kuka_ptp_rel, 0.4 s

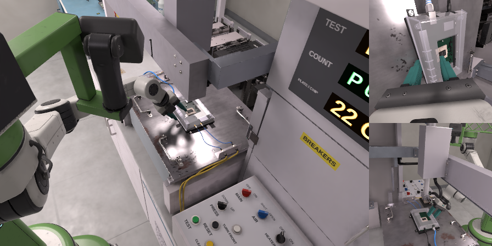R joints -127 64 87 63 -81 -47 116, 427 654 34, 43 40 -81, 58 57 59, 46. Torso joints 581. Camera 672 -125 813, -19 67 -72, 96 29 2

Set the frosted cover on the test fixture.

PTP_REL {A1 0.43, A2 -0.31, A3 -0.31, A4 -0.74, A5 -0.24, A6 0.24, A7 0.93}
GRIP(36.5)
